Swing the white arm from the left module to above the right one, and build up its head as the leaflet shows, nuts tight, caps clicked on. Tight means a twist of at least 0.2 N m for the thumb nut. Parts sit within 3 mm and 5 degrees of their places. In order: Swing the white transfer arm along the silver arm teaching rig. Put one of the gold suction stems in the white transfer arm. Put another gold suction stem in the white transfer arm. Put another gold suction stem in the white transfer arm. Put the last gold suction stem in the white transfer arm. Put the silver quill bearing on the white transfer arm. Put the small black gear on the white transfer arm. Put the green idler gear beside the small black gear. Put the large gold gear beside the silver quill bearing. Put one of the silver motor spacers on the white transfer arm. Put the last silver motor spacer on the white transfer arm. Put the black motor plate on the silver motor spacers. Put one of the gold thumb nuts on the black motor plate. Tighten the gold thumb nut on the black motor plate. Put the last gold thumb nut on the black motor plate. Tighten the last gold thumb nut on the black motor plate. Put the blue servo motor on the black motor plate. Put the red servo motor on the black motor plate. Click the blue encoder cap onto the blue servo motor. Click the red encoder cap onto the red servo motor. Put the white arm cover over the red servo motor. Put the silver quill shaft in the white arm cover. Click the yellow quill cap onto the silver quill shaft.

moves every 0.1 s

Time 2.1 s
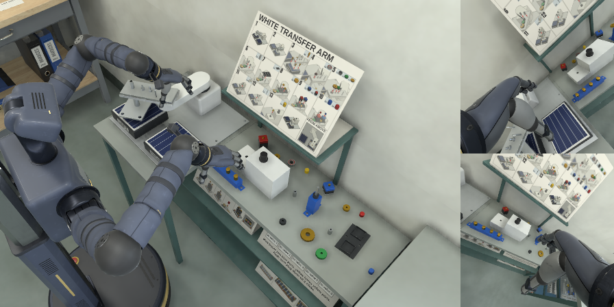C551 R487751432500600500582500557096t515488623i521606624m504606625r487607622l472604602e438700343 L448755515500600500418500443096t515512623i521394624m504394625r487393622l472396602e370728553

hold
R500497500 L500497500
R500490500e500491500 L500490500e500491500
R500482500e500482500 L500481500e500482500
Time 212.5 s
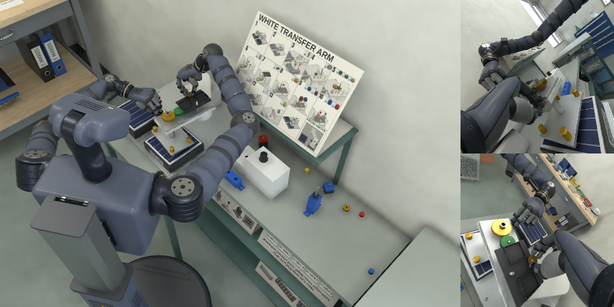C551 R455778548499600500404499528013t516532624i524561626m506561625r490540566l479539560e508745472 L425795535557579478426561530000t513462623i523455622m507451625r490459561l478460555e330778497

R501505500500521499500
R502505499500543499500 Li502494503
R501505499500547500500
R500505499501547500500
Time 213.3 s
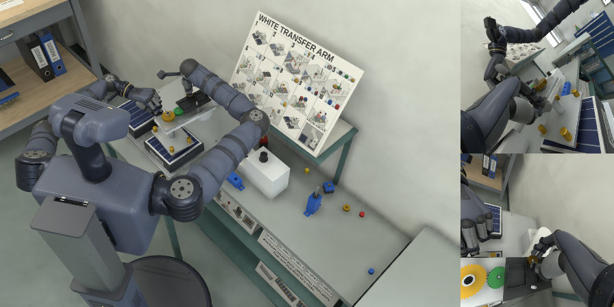C551 R456778548500600499496501600012t513534624i524561625m506562625r490540566l479539560e516737466 L425795534557579478426561530000t513462623i522456622m507451625r490459561l478460555e330778497

R500505499500554499500
R500505500501558499500t504498501e463491522
R499505500501560499500m500498500e454493524
R499504500501561499500t504497501e447499524
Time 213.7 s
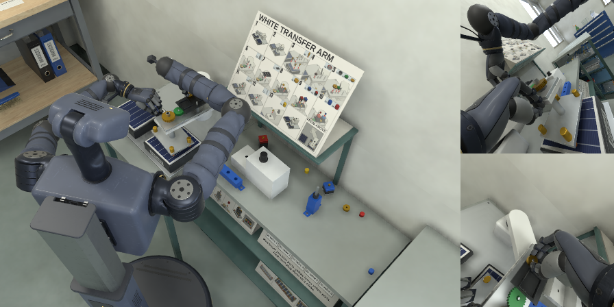C551 R456778548499600499573501569012t513534624i524561625m506562626r490540566l479539560e501734475 L425795534557580478426561530000t512462623i522456622m507451625r490459561l478460555e330778497

R499504500501558499500e446490519
R499500500501521498500t505497501m500498499e477478505
R500496501501474498500i500500501
R501495500501447500500t503497501m500496498
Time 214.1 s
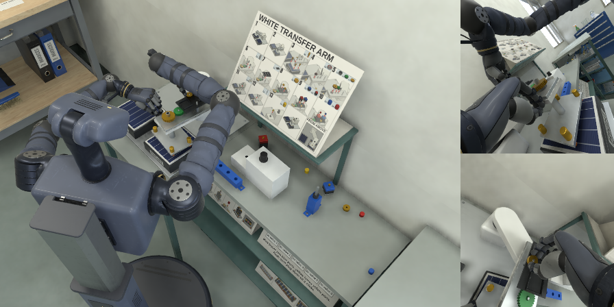C551 R456777548500600499577500564015t518531625i524561625m506562626r490540566l479539560e493728478 L425795535557579478426561530000t513462623i523455623m507451625r490459561l478460555e330778497

R501497499501440501500t499500500m500496498
R501498499501440500500t497501500
R501499499501441500500t497502499m500501500
R501499499501446501500m500502501e530511481
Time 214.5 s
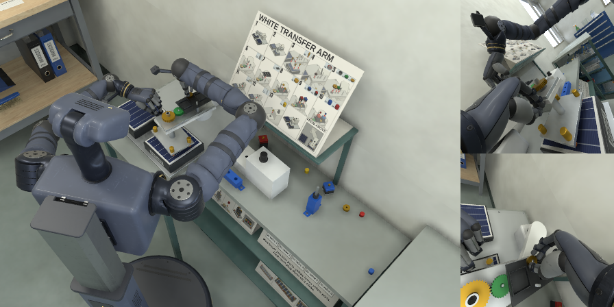C551 R455777548501600499501501600013t515532625i524561626m506560624r490540566l479539560e512732468 L425795535557579478426561530000t513462623i523455623m507451625r490459561l478460555e330778497

R501499499501451501500
R501499499501454501500
R501500500500455501500
R501500500500455500500
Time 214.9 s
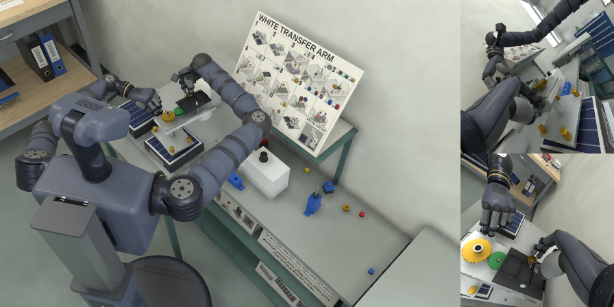C551 R456777548500600499438501578013t515533624i524561626m506561625r490540566l479539560e517737465 L425795534557579478426561530000t513462623i523455623m507451625r490459561l478460555e330778497

R500501500500455500500e486512511 Le500500500
R501504500501453500500
R501507500501454501500e471507519
R500506499500483501500e490500507
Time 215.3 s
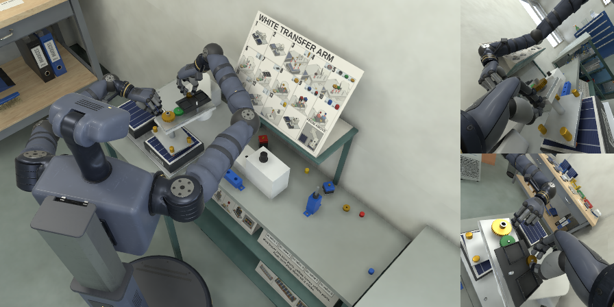C551 R455778548499600500404499527012t516532624i524561626m506558624r490540566l479539560e509742472 L425795535557579478426561530000t513462623i523455623m507451625r490459561l478460555e330778497

R501505499500521499500e517488489
R502505498500542499500m500503502e529482480
R503505498500545500500m500503502e524480481
R503506499500544500500
